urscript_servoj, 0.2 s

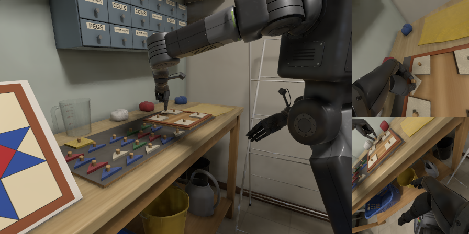R joints -16 26 -28 118 43 -45 57, 255 -8 -9, -21 87 -45, 91 0 -42, 96, tips 15 -12 123, 21 106 124, 4 106 125, -13 107 122, -28 104 102. L joints 71 40 -85 61 83 -40 -4, 627 276 65, 0 0 -100, -91 41 0, 2, tips 15 -34 125, 16 -57 126, 6 -44 69, -10 -41 61, -22 -40 55. Torso joints 396. Base. Camera -390 665 305, 88 -39 -26, -41 -91 -1
servoj([-0.2779, 0.4458, -0.4910, 2.0545, 0.7446, -0.7939, 0.9992]) # right
rq_move(0) # right
set_thumb([0.015, -0.012, 0.123]) # right
set_index([0.021, 0.106, 0.124]) # right
set_middle([0.004, 0.106, 0.125]) # right
set_ring([-0.013, 0.107, 0.122]) # right
set_little([-0.028, 0.104, 0.102]) # right
servoj([1.2356, 0.7066, -1.4817, 1.0723, 1.4509, -0.6949, -0.0752]) # left
rq_move(251) # left
set_thumb([0.015, -0.034, 0.125]) # left
set_index([0.016, -0.057, 0.126]) # left
set_middle([0.006, -0.044, 0.069]) # left
set_ring([-0.010, -0.041, 0.061]) # left
set_little([-0.022, -0.040, 0.055]) # left
set_torso([0.396])
set_base([0.000, 0.000, 0.0000])

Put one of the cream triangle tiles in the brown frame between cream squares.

servoj([-0.2777, 0.4463, -0.4911, 2.0542, 0.7456, -0.7936, 0.9987]) # right
servoj([1.2228, 0.7046, -1.4783, 1.0638, 1.4522, -0.6791, -0.0812]) # left
rq_move(255) # left
set_thumb([0.015, -0.038, 0.123]) # left
set_index([0.017, -0.053, 0.125]) # left
set_middle([0.006, -0.043, 0.069]) # left
set_ring([-0.010, -0.040, 0.061]) # left
set_little([-0.021, -0.040, 0.055]) # left
set_base([0.000, 0.000, 0.0002])
